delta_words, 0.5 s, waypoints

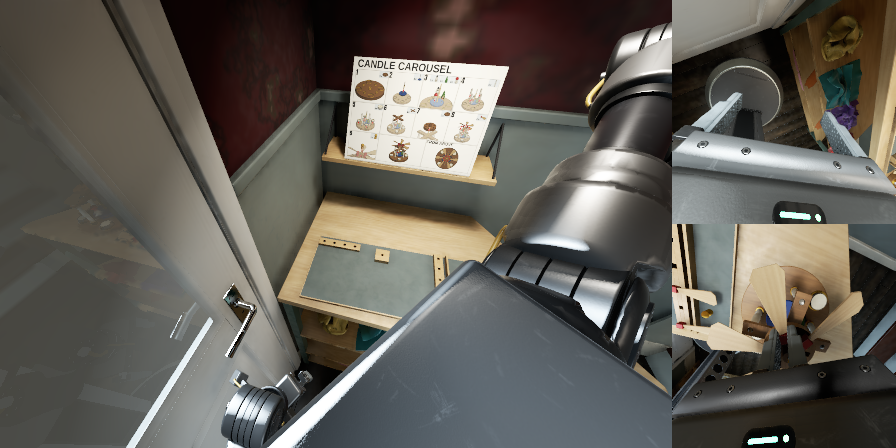R 571 570 355, 3 100 0, 96 -3 29, 11. L -110 689 91, 9 97 24, 72 -23 66, 110. Base. Head -38 47. Camera 748, 0 73 69, 100 0 0

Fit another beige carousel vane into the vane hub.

R down 2 open 15 L right 0 B500500500
